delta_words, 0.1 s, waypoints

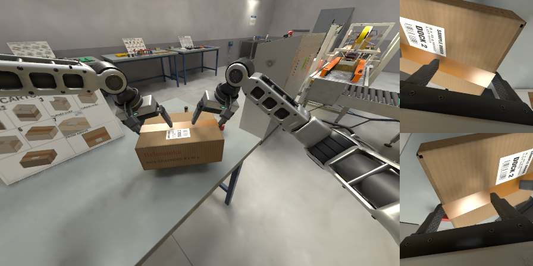R 28 277 418, -36 90 24, -92 -31 -22, 97. L -165 282 393, 22 92 33, -96 26 -6, 110. Base. Head -8 38. Camera 458, 0 62 79, 100 0 0

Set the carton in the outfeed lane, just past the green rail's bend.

R left 7 up 2 near 2 ccw 2 tipleft 2 close 1 L right 8 up 3 near 1 tipaway 1 tipright 1 B499500492 E497500
